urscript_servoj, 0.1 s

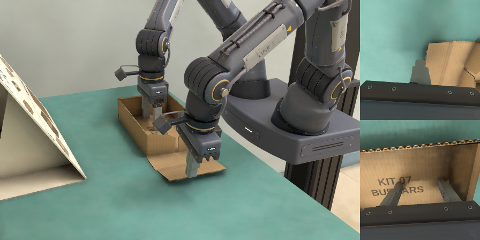R joints -23 47 5 93 152 -53 -134, 464 -10 895, 0 0 -100, 1 -100 0, 75. L joints 13 31 -4 88 -7 58 -12, 490 317 923, 0 -21 -98, 1 -98 21, 0. Torso joints 507. Base. Camera 823 981 1380, -37 -83 -42, -92 40 4
servoj([-0.3958, 0.8238, 0.0938, 1.6196, 2.6537, -0.9204, -2.3438]) # right
rq_move(81) # right
servoj([0.2312, 0.5459, -0.0669, 1.5442, -0.1182, 1.0157, -0.2171]) # left
rq_move(255) # left
set_torso([0.507])
set_base([0.000, 0.000, 0.0000])

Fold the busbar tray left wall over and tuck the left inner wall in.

servoj([-0.3956, 0.8364, 0.0883, 1.6241, 2.6480, -0.9059, -2.3391]) # right
rq_move(80) # right
servoj([0.2449, 0.5665, -0.0640, 1.5571, -0.1107, 0.9787, -0.2292]) # left
rq_move(254) # left
